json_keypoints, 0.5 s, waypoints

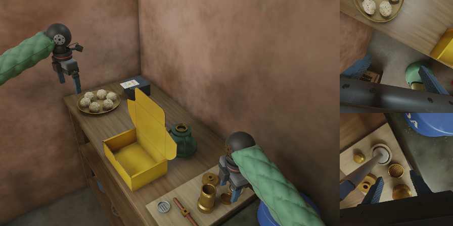R 774 -106 65, 0 0 -100, -48 -88 0, 62. L 641 602 248, 0 0 -100, 0 -100 0, 110. Base. Camera 208 -313 804, 61 52 -59, 66 -75 3
{"right": {"points": [774.9, -106.0, 185.3, 794.1, -70.3, 65.2, 754.7, -141.9, 65.4]}, "left": {"points": [641.5, 601.8, 367.9, 641.2, 536.7, 248.0, 641.2, 666.7, 247.8]}, "base": [0.0, 0.0, 0.000]}

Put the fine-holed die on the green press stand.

{"right": {"points": [775.1, -103.5, 147.1, 794.4, -69.4, 27.1, 756.9, -137.6, 27.0]}, "left": {"points": [641.9, 601.6, 367.8, 641.5, 536.4, 247.9, 641.5, 666.4, 247.7]}}
